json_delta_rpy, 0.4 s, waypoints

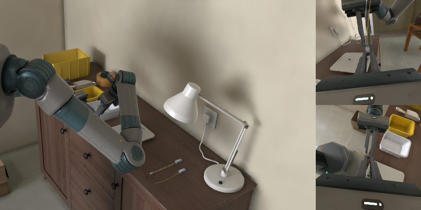R 453 -359 150, 27 48 -83, 87 -50 0, 12. L 467 -335 112, -49 -84 -22, -86 50 0, 12. Camera -1080 -758 1114, 86 8 -50, 14 -99 8

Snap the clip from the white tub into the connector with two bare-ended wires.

{"right": {"position": {"x": -1.1, "y": -1.8, "z": 7.4}, "grip": 0.00}, "left": {"position": {"x": -0.6, "y": -0.2, "z": 2.5}, "rotation": {"roll": 0.3, "pitch": 0.0, "yaw": 0.0}, "grip": 0.00}}
